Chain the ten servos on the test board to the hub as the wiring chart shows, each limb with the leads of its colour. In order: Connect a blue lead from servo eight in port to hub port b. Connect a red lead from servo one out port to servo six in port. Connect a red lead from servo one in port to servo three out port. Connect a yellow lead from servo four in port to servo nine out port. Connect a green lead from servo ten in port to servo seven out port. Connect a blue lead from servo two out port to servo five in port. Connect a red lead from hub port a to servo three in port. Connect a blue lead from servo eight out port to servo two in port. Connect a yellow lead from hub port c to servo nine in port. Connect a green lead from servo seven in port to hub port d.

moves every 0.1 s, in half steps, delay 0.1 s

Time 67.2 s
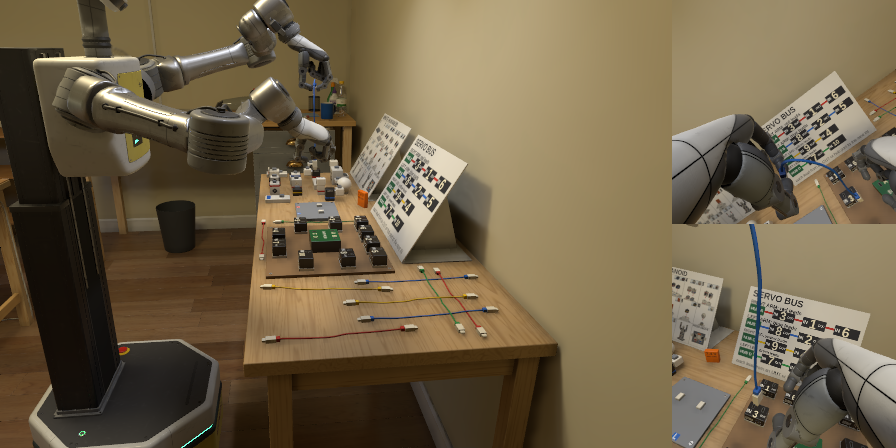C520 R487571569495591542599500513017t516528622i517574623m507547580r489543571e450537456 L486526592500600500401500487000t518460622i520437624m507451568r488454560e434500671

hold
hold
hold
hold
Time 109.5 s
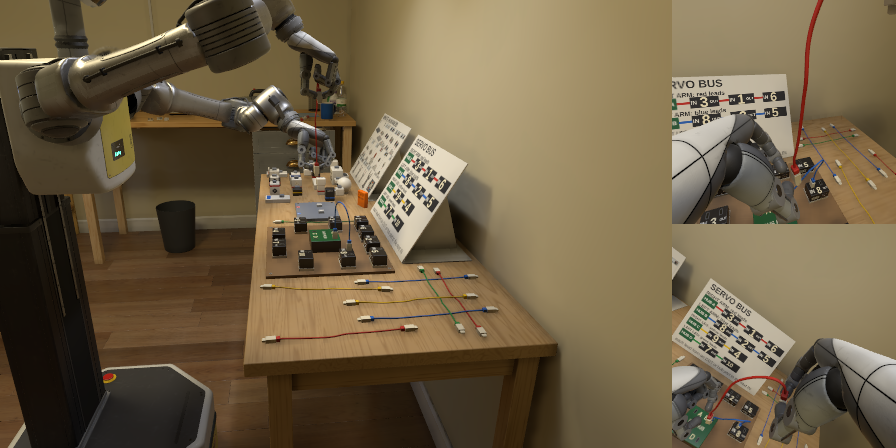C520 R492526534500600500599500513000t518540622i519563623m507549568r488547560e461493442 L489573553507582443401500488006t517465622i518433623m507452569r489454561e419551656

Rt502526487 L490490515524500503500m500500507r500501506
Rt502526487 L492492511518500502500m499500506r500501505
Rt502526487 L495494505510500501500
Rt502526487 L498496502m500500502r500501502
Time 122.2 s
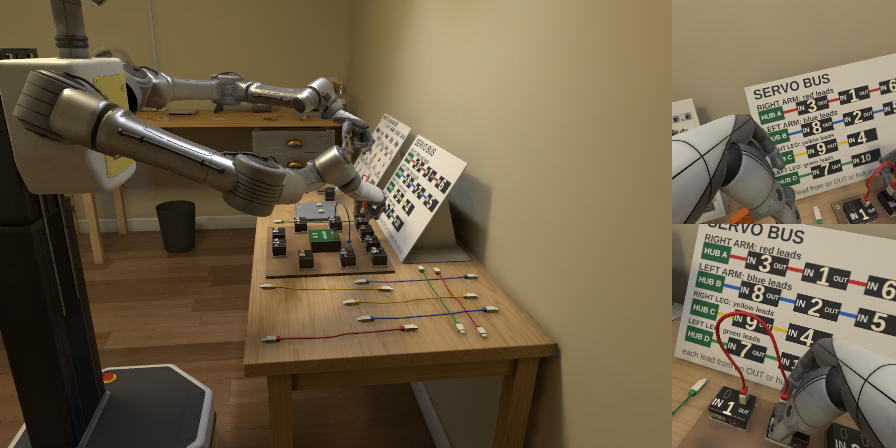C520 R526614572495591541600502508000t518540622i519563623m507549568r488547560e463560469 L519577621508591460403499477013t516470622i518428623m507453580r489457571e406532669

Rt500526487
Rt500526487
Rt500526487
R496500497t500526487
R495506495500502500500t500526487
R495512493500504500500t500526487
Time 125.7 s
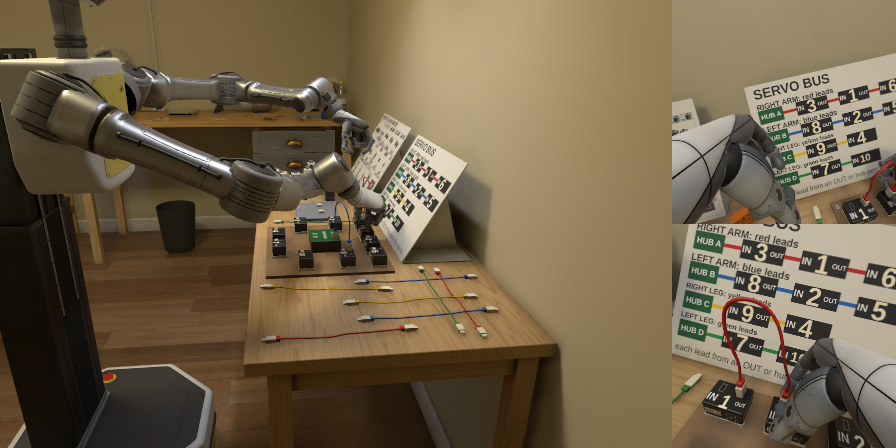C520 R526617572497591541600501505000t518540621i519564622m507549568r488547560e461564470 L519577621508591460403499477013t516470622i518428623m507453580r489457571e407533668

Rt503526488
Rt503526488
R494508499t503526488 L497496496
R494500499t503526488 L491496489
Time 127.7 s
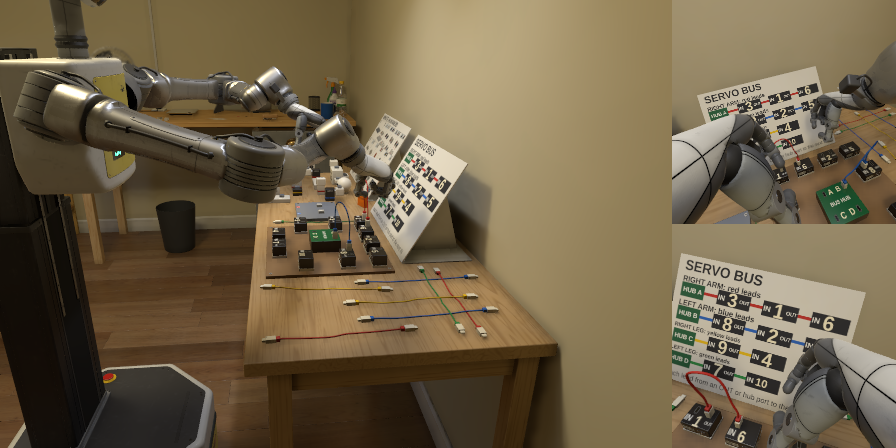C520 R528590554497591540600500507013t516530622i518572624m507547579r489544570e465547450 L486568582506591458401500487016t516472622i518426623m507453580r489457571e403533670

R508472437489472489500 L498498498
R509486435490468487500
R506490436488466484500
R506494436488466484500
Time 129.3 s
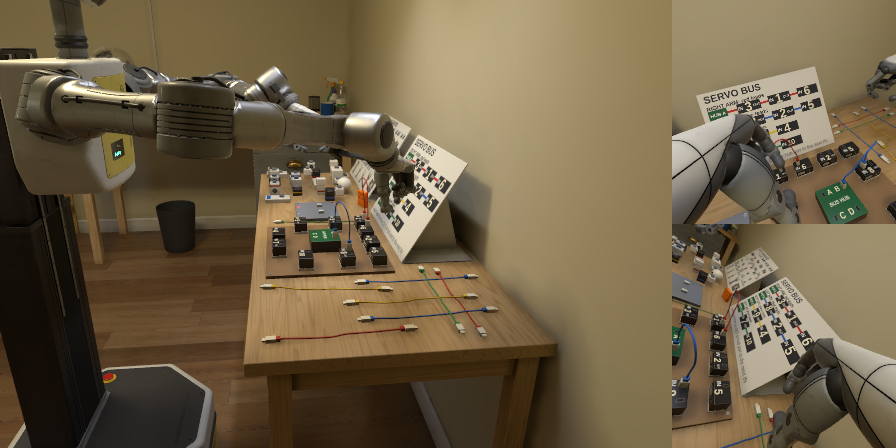C520 R535582501514598512548483586013t516530622i518572624m507547580r489543571e453523415 L486568581505591458401500487016t516472622i518426623m507453580r489457571e404532670

R510540410486464484500e488530484
R510546409488464484500e488534486
R510546409488464484500
R508548406488464484500
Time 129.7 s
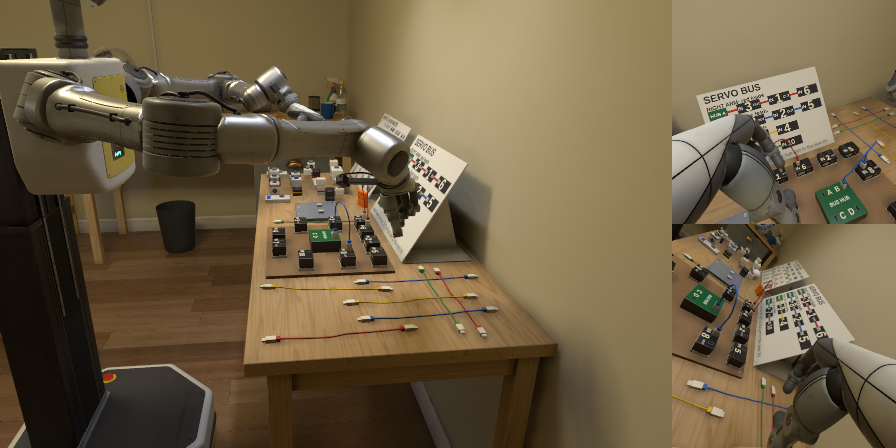C520 R538590483522597508524487596013t516530622i518572624m507547580r489543571e449528410 L486568581505591458401500487016t516472622i518426623m507453580r489457571e404532670

R508548408486464484500
R509554412488466486500
R509558418488470486500e506536515
R507562430489476489500e510534519
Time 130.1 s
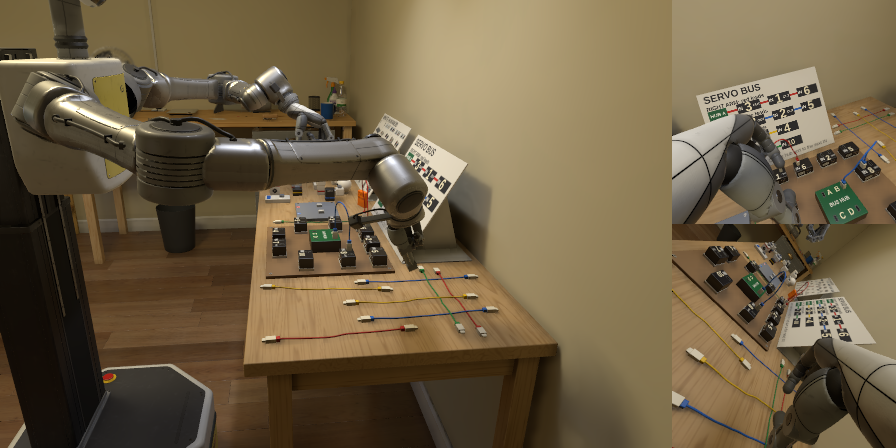C520 R541600465531595507498493600013t516530622i518572624m507547580r489543571e447537409 L486568581505591458401500487016t516472622i518426623m507453580r489457571e404532670

R506558442491482491500e509530521
R503544462495488495500e511528524
R501526478496494497500
R499512492
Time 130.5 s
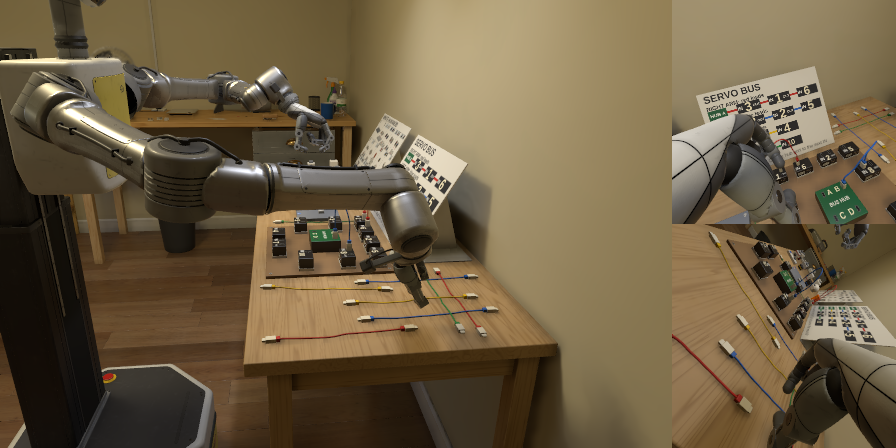C520 R542612452536593507484499599013t516530622i518572624m507547580r489543571e448543411 L486568581505591458401500487016t516472622i518426623m507453580r489457571e404532670

hold
hold
hold
hold
hold
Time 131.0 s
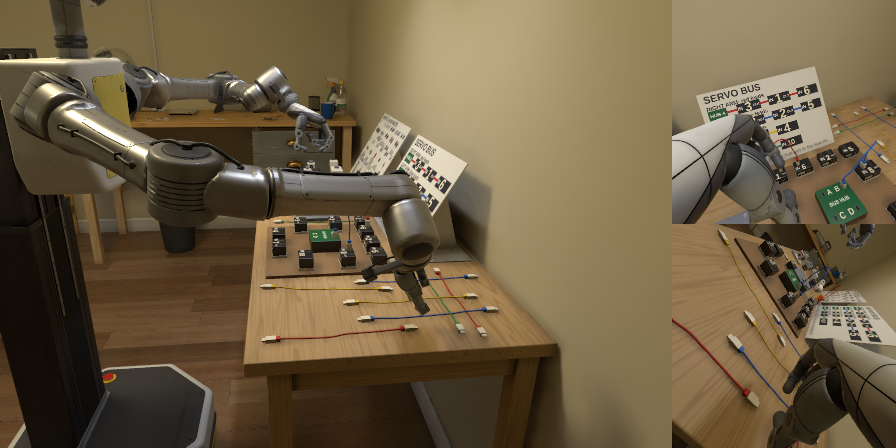C520 R543614451536593507483500599013t516530622i518572624m507547580r489543571e448544412 L486568581505591458401500487016t516472622i518426623m507453580r489457571e404532670

R498496502
hold
R498496502
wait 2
R497508504
R495520507
R494538511498500498500
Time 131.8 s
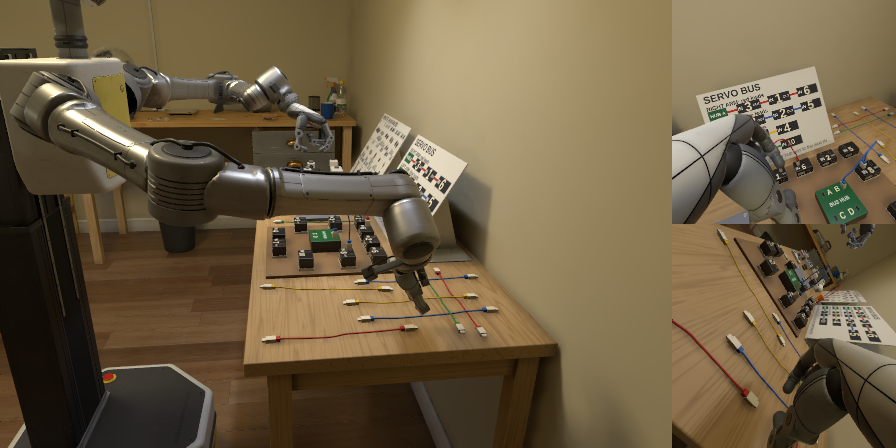C520 R543614451536593507483500599013t516530622i518572624m507547580r489543571e449544413 L486568581505591458401500487016t516472622i518426623m507453580r489457571e404532670

R494548511
R495550509
R497544506
R497532504
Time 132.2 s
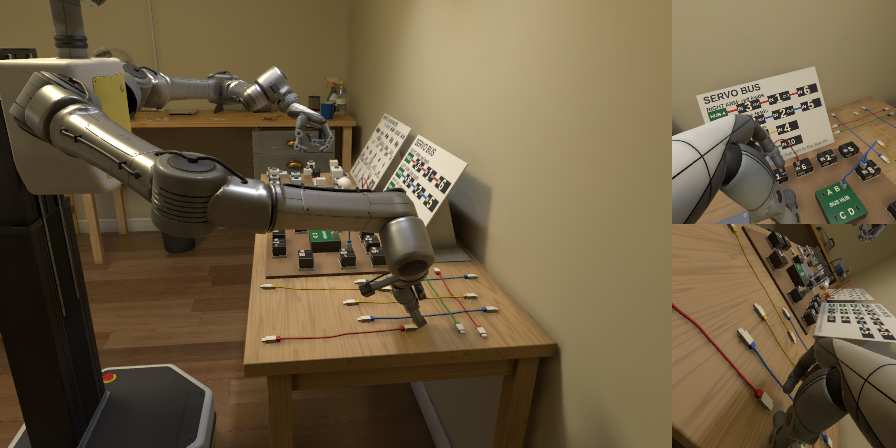C520 R542624453537593506483500599013t516530622i518572624m507547580r489543571e449549415 L486568581505591458401500487016t516472622i518426623m507453580r489457571e404532670

R496518501
R496506499
hold
hold
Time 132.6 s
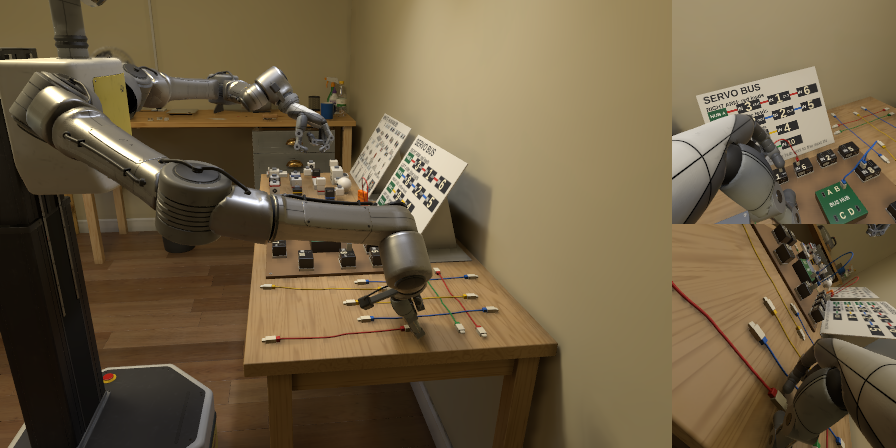C520 R542629454537593506483501599013t516530622i518572624m507547580r489543571e449552417 L486568581505591458401500487016t516472622i518426623m507453580r489457571e404532670

L498500502
hold
R498498502
Rt500501501i500498500 L498498500
Rt500500501i500499500
Rt500505499i501494498m500500499r500500499
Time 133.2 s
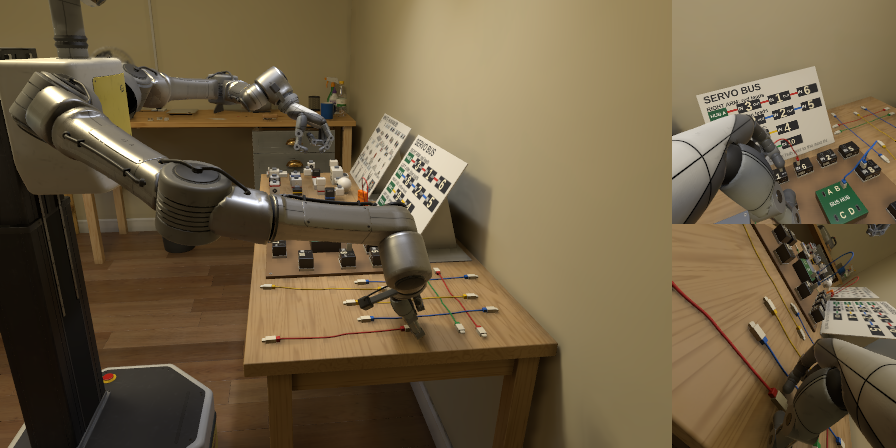C520 R542629454537593506483501599012t516530622i518571624m507547580r489543571e449552417 L486568581505591458401500487016t516472622i518426623m507453580r489457571e403532670

Rt501513496i502487495m500500497r500500497
R498500500t502520493i504481491m500500496r500500497
Rt499497501i499504502m499500502r500500502
Rt499494502i498507504m499500502
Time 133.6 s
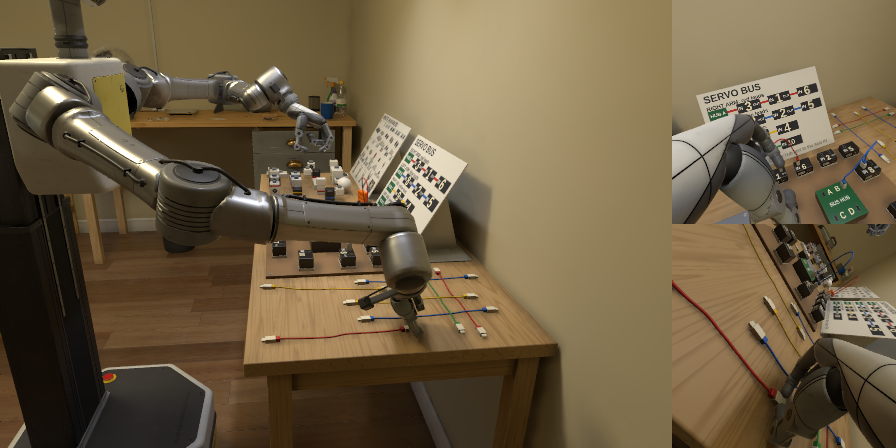C520 R542629454537593506483501599000t518538620i520562620m507547576r489543568e449552417 L486568581505591458401500487016t516472622i518426623m507453580r489457571e403532670

Rt499493502i498508504m500500503
Rt500499501i499501502
R498500502t501504500i500497501
Rt501505500i500496500
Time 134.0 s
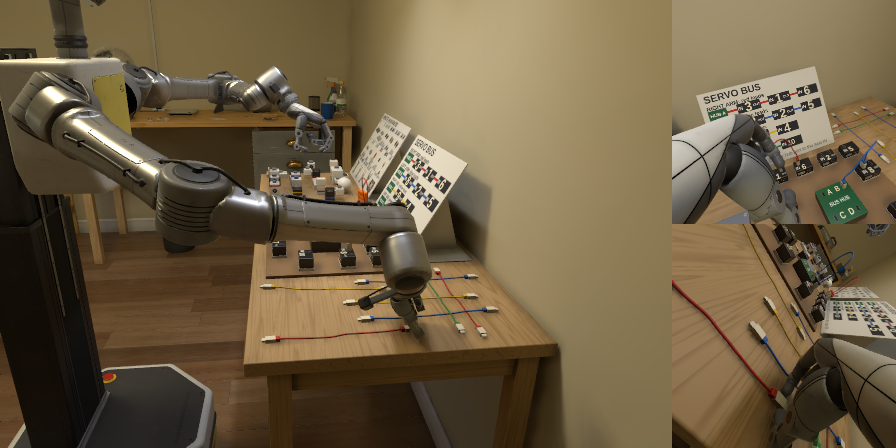C520 R542629454537593506483500599007t517533622i518567623m507546580r489543572e449553417 L486568581505591458401500487016t516472622i518426623m507453580r489457571e403532670

Rt501505500i501495500
Rt501505500i501495500
Rt500501500i500499500
Rt501508497i501493496m500501499r500500498
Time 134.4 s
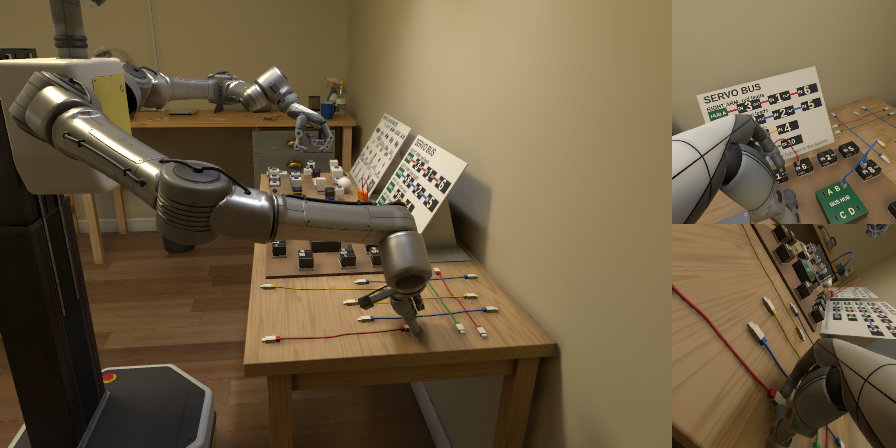C520 R542629454537593506483500599001t517538623i519563624m507546580r489543572e449553417 L486568581505591458401500487016t516472622i518426623m507453580r489457571e403532670

Rt502515493i503485492m500500497r500500497
Rt502520491i504481489m500500496r500500497
Rt502519492r500500497
Rt502519492m500500497r500500497
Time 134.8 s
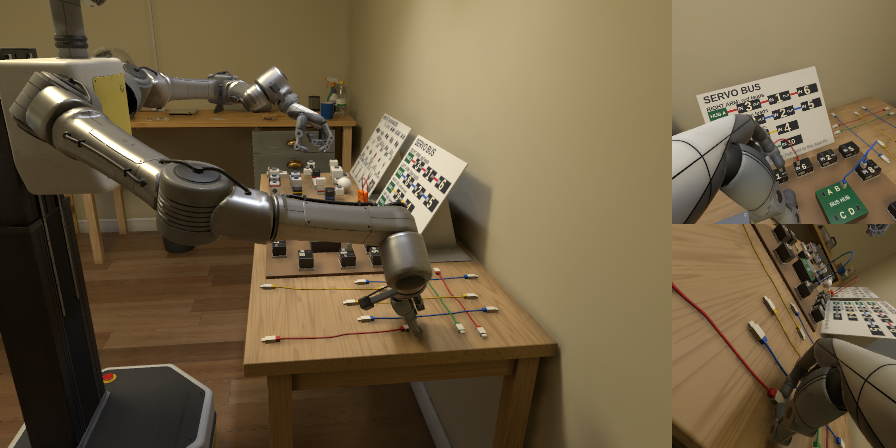C520 R542629454537593506483501599000t518539621i519562623m507547576r489544568e449553417 L486568581505591458401500487016t516472622i518426623m507453580r489457571e403532670

Rt502519492m500500497r500500497
Rt502519492m500500497r500500497
R498498500t502519492m500500497r500501497
R498492500t502519492m500500497r500501497
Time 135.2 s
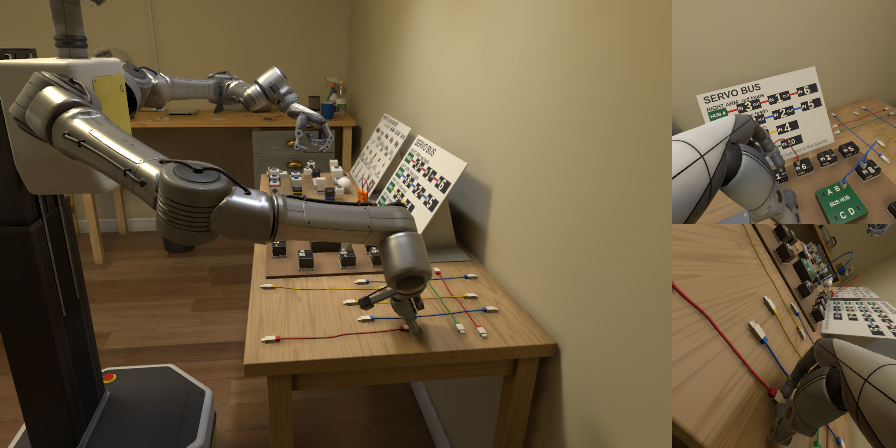C520 R542629454537593506483501599000t518539621i519562622m507547572r489544564e449553417 L486568581505591458401500487016t516472622i518426623m507453580r489457571e403532670

R498484500t502519492m500500497r500501497
R496468499t501514494i503486493m500501497r500501498
R496454501t500509497i501492497r500501498
R494436501t500508497m500501498r500501499
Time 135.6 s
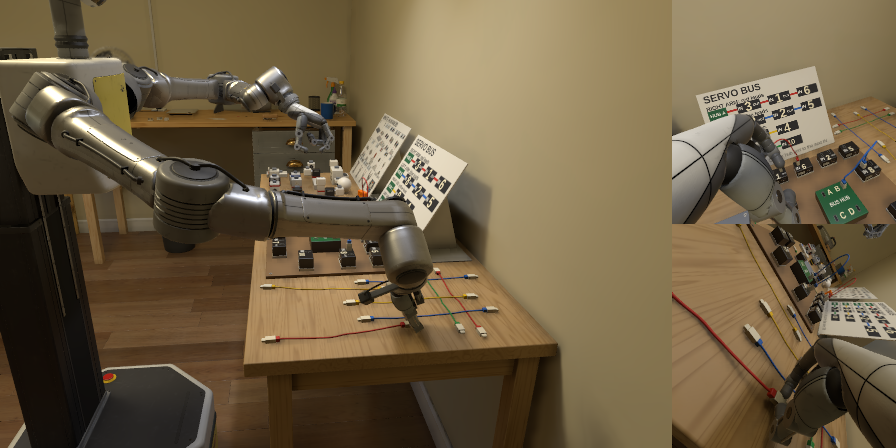C520 R542625454537593506483501599000t518539621i520562623m507548569r489545561e449551416 L486568581505591458401500487016t516472622i518426623m507453580r489457571e403532670

R494424499t501508498m500501499r500501499
R492416499t501508497e495454479
R490412499t501510496i502490495
R490408499t501510497i502491496
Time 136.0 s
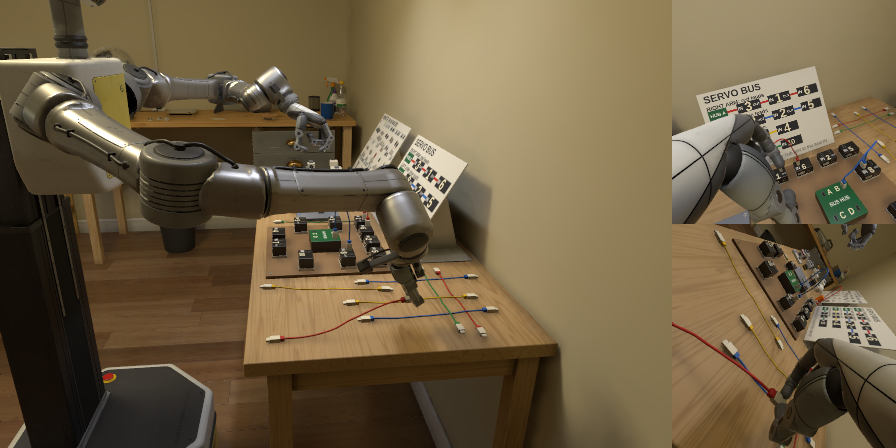C520 R541610454538592505483501599000t518539622i519562623m507549567r489546560e447543410 L486568581505591458401500487016t516472622i518426623m507453580r489457571e403532670

R488410498t501512496i502489495
R488410498t501514494i502487493
R482412498t501516493i502486492e492454485
R468418496t502518491i503484491
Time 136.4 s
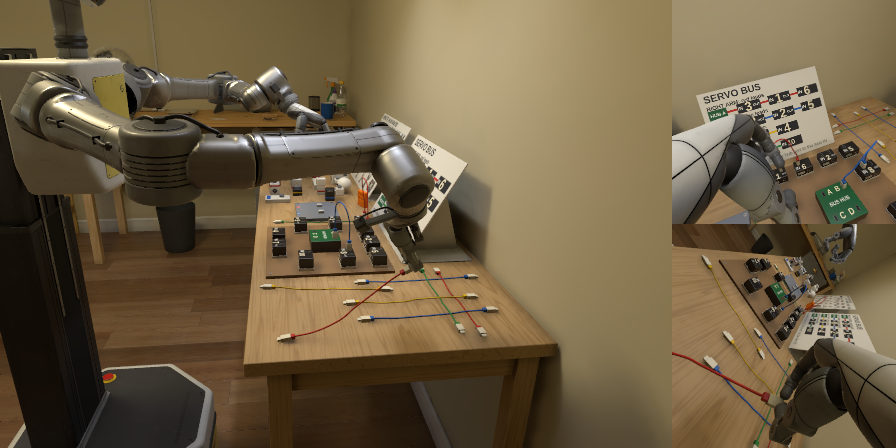C520 R539592453538593506483501599000t518539622i519561623m507549567r489546560e444534405 L486568581505591458401500487016t516472622i518426623m507453580r489457571e403532670

R453426492502502500500t502520490i504483490
R431438489502504500500t502520490
R415448487500508500500t502521490i501481489
R405458486500510502500t502521491i504481490e426452446
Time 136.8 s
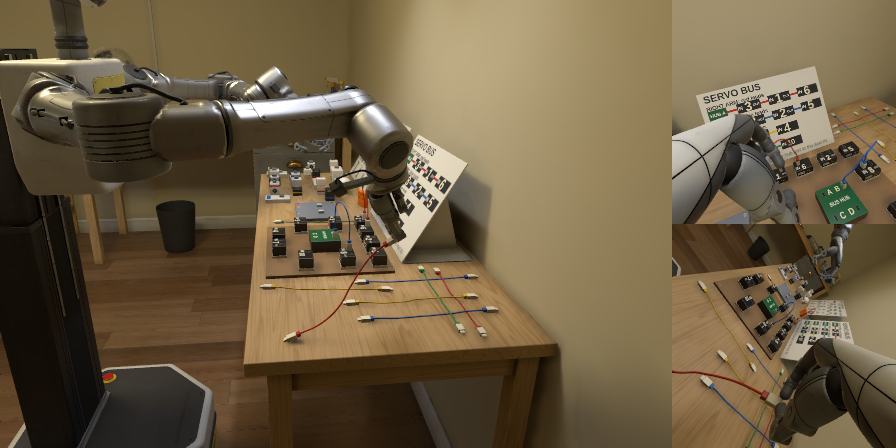C520 R528578451538592505485501599000t518539622i519561623m507549567r489546560e436525396 L486568581505591458401500487016t516472622i518426623m507453580r489457571e403533670

R405464486502514502500t502521490
R417468487502516502500t502521490i503481488
R435464491502520500500t502520490i504480487
R458454499502522500500t502519491
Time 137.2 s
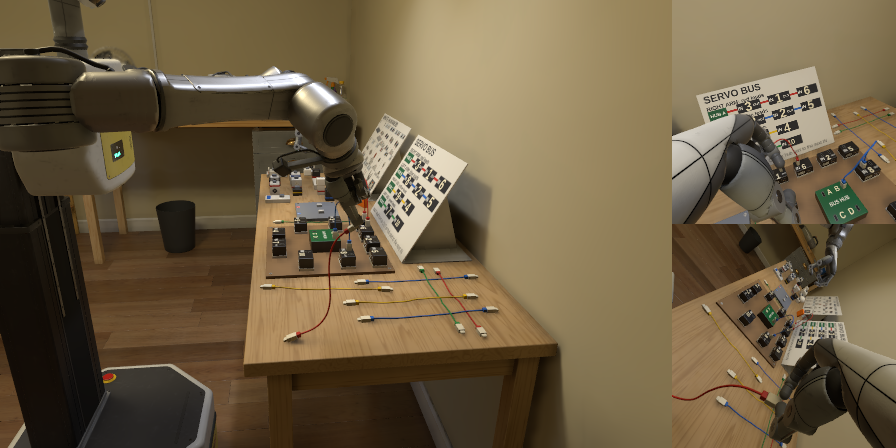C520 R511570448538592501496501600000t518541622i520562624m507549567r489546560e419515386 L486568581505591458401500487016t516472622i518426623m507453580r489457571e403533670

R475444503502526502500t502519491
R488432513500528502500t502519491
R493420521500530500500t502519491i503479487
R494412529500532500500t502517492i502481488 L498498500
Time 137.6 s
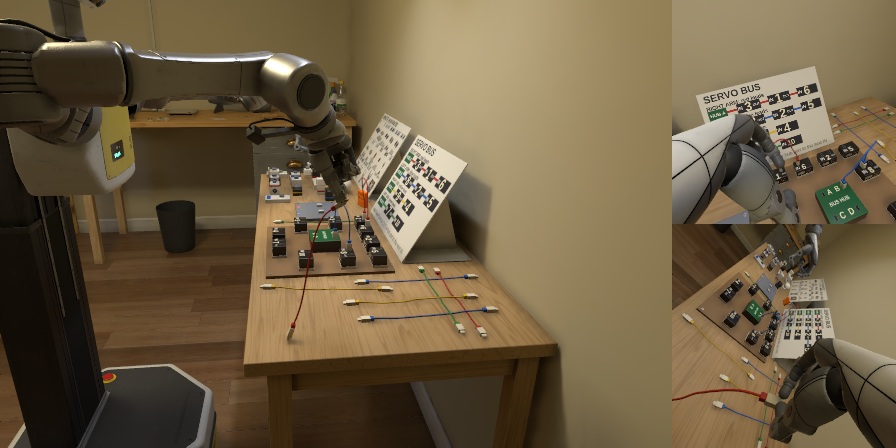C520 R507558449537593494515501599000t518541622i520562624m507549567r489546560e412508383 L486568581505591458401500487016t516472622i518426623m507453580r489457571e404533670

R491410535500534500500t501512495i502486492 L497498496
R490412545500534500500t501509497i501489494e519476513 L497500492
R489412553500532498500t501511496i501487493 L499502490
R488410561500532498500t502513494i503485491 L500502486
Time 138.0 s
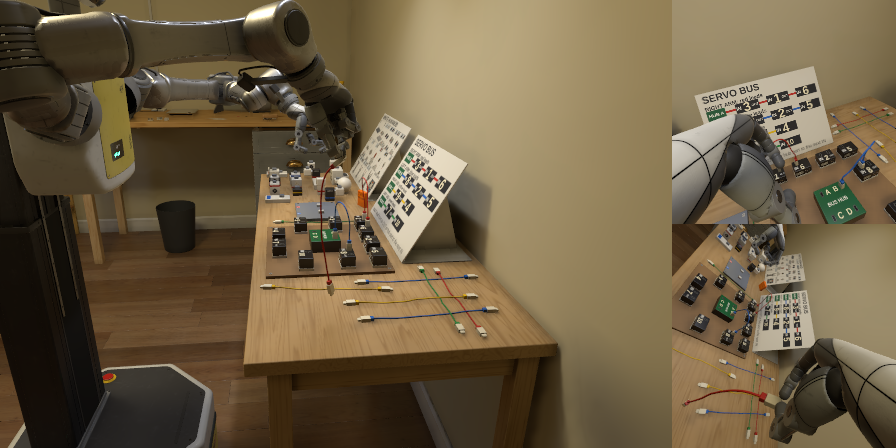C520 R505540457534593485538501592000t518541622i519562624m507549567r489546560e412503384 L486568580505591458401500487016t516472622i518426623m507453580r489457571e404533670

R487412569502534500500t502516493i504484490 L498504482
R486412577502534500500t502518492i502482489 L499502478
R485418583500534500500t502520491i502480487 L499502478
R484432591500534500500t502520491 L499502478
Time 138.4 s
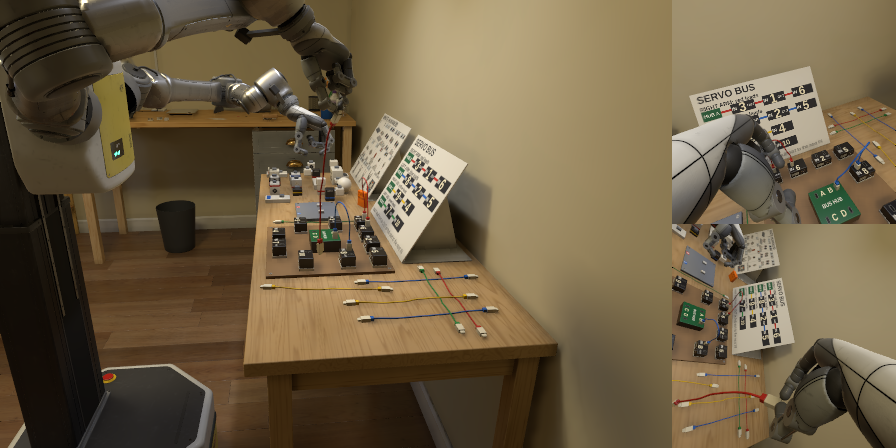C520 R502521473529593477561500579000t519545620i520556621m507549567r489546560e426498393 L487569575505591458401500487016t516472622i518426623m507453580r489457571e408535667

R481448596500534500500t501517493i503485492 L497502475
R481468602498534498500t502517493e581470587 L499504476
R483484586498528498500t500498502i499502503m499498513r500497512 L499502480e518502488
R490494547i499501502 Le511500491
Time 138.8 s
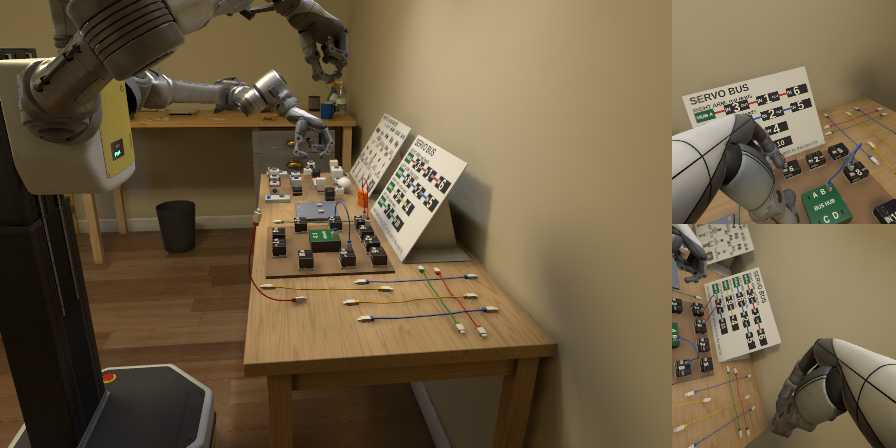C520 R499514490524593471576500565000t519546621i520556622m507548568r489546560e438493405 L487570571505591458401500487016t516472622i518426623m507453580r489457571e411537665

Rt501507497i501494497m500500508r500499507
Rt502516492i503485491m500501498r500501498
Rt502515493i503486492m500500496r500500497
Rt501508497i501493496m500500497r500500497
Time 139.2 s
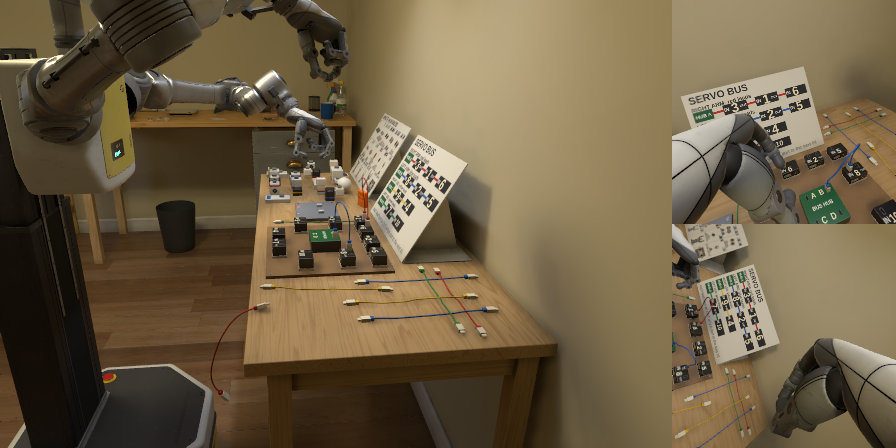C520 R499513493524593470579500562000t519546621i520556622m507547577r489544568e442491411 L487570570505591458401500487016t516472622i518426623m507453580r489457571e412537664

Rt500501500i500499500m500500497r500500497
Rt500499500i500501500m500500497r500500497
Rm500500497r500501497
Rm500501498
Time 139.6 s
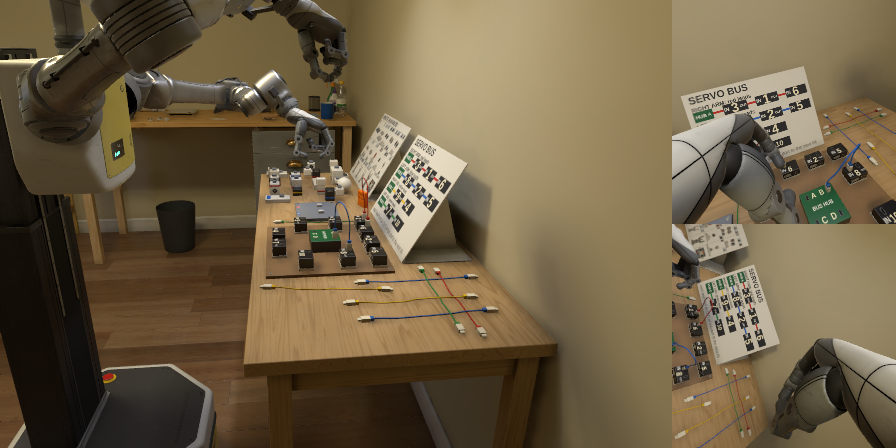C520 R499513493524593470579500562000t519544622i520558623m507547573r489544565e442491411 L487570570505591458401500487016t516472622i518426623m507453580r489457571e412537664

Rm500501500r500501500
Rt502509497i502492496m500500501r500500501
Rt503516493i503485491
Rt504518491i504483489m500500498r500501498
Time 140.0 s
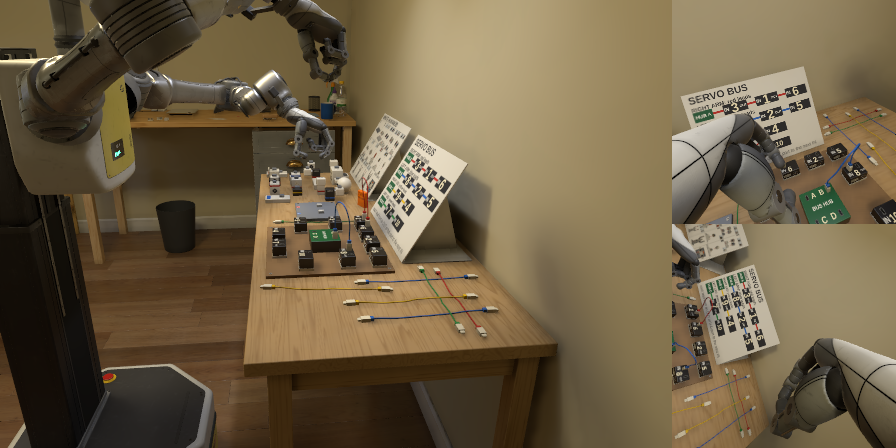C520 R499513493524593470579500562000t519546621i521557622m507547572r489545564e442491411 L487570570505591458401500487016t516472622i518426623m507453580r489457571e412537664

Ri503484489m500500497
Rt503513493i504487491m500500497r500501497
Rt501507496i502493495m500500497r500501497
Rt500501499i501499499m500500497
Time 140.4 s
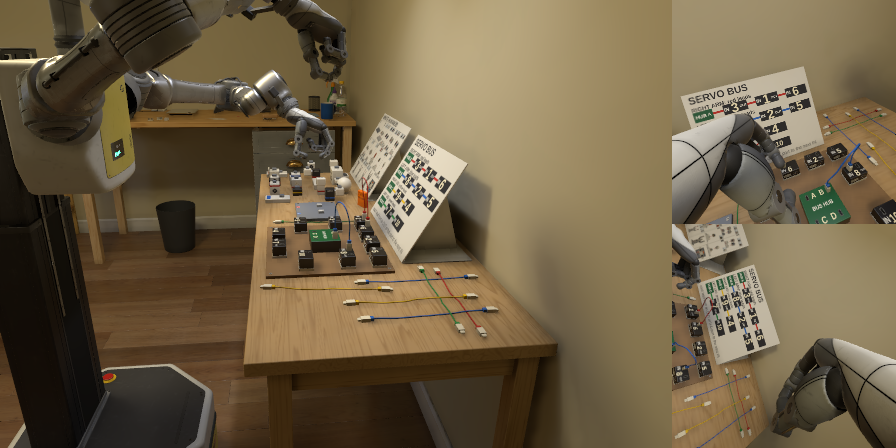C520 R499513493524593470579500562000t519546620i520556622m507547569r489546561e442491411 L487570570505591458401500487016t516472622i518426623m507453580r489457571e412537664

Rt499497501i500503501m500501498r499501498
Ri500503501m500501501r500500501
Rm500500504r500499503
Rt501507497i501492496m500499505r500498504
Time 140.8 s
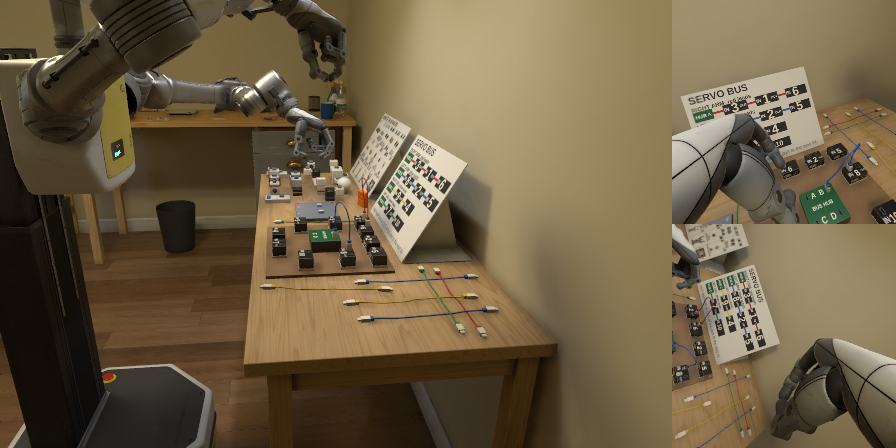C520 R499513493524593470579500562000t519543621i520560622m507548568r489547560e442491411 L487570570505591458401500487016t516472622i518426623m507453580r489457571e412537664

Rt503516493i503484491m500500502
Rt503517492i503484490m500500499r500500499 B497499500
Rt502511495i503490494m500500497r500501497 B488496500
Rt501504499i502496498m500500497 B474493500
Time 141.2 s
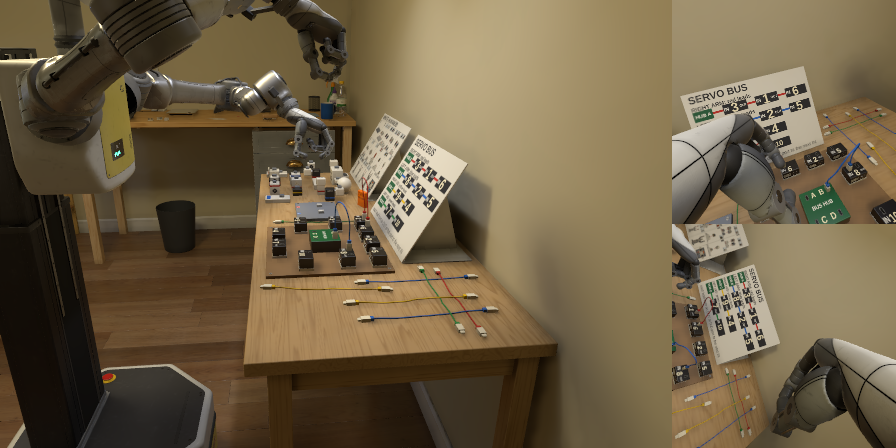C520 R499514493523593470579500562000t519546620i520557621m507548570r489546562e442491410 L486570570505591458401500487016t516472622i518426623m507453580r489457571e412537664

Rt500498501i498502501m500500497r500501497 B461489500
Rt499496502i495504502m500501498r500501499 B450486500
Rm500500502r500500502 B443483500
Rt500501499i500498499m500500505r500498504 B438482500
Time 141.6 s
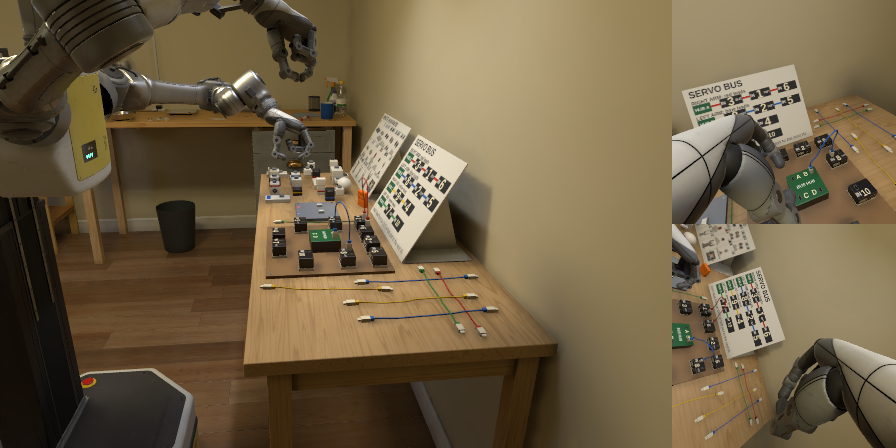C520 R479513485524592470579500562000t519543621i521560623m507548568r489547560e422491402 L467569562505591458401500487016t516472622i518426623m507453580r489457571e392537656

Rt502511495i502489494r500498504 B438482500
Rt504518491i503482489m500500501r500500501 B441483500
Rt503514494i501487492m500500497r500501498 B447485500
Rt501507497i500493496 B456488500
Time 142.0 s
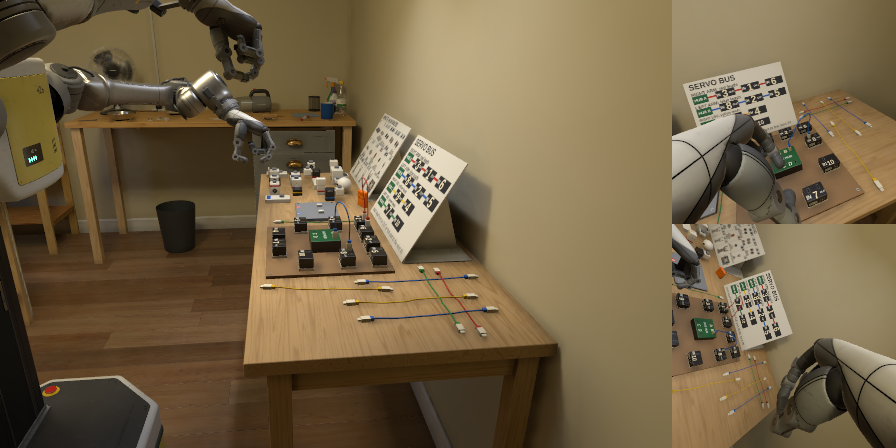C520 R458513475524593470579500562000t519546620i521556621m507548571r489545563e405491394 L446569553505591458401500487016t516472622i518426623m507453580r489457571e375537648

Rt500501500i501499500m500500497r500501497 B468491500
Rt499496501i500504501m500501497 B482495500
Ri499504501m500501500r500500501
Ri500502501m500500503r500499503
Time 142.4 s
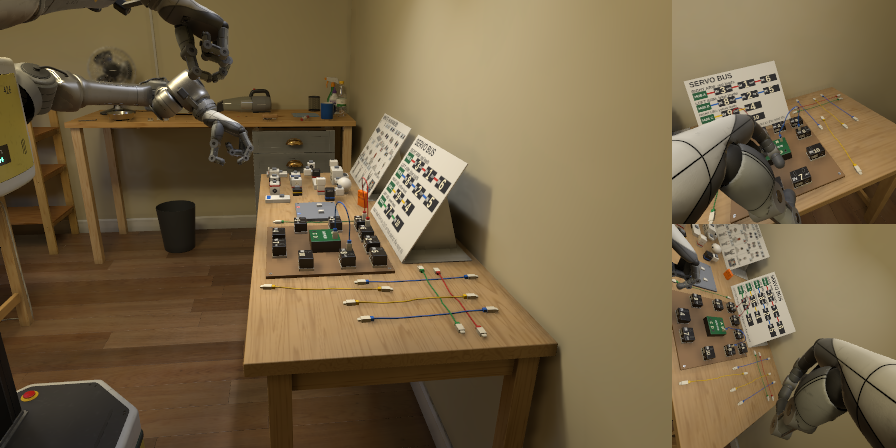C520 R447513471524593471578499562000t519543621i520559622m507549567r489547560e392492389 L435569548506591458401500487016t516472622i518426623m507453580r489457571e361537642

Rt501507498i501493497m500499505r500499504
Rt503516494i503484492m500499503r500499502
Rt503518492i503483490m499500500r500500499
Rt502511495i503490494m500500497r500501497
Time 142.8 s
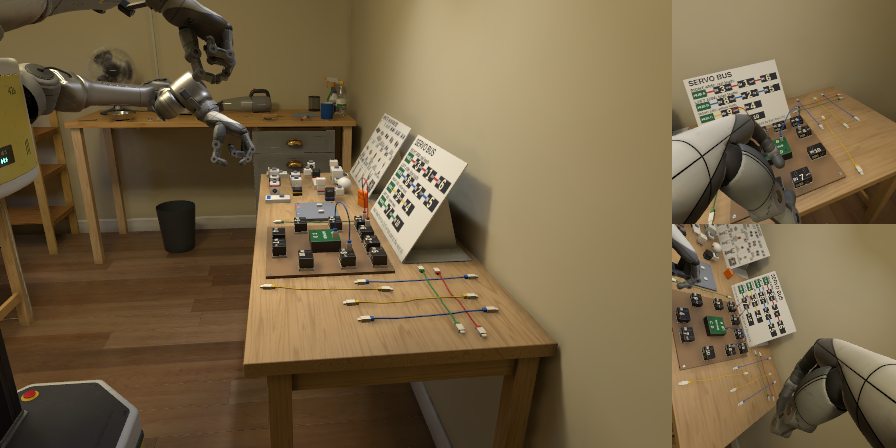C520 R448514471524593470579500562000t519546620i520556621m507548571r489545563e391491389 L436570549505591458401500487016t516472622i518426623m507453580r489457571e361537642

Rt501504498i502496497
Rt500498501i499502501m500501497r500501497
Rt499496502i495504502r500501499
Ri498503501m500500502r500499502
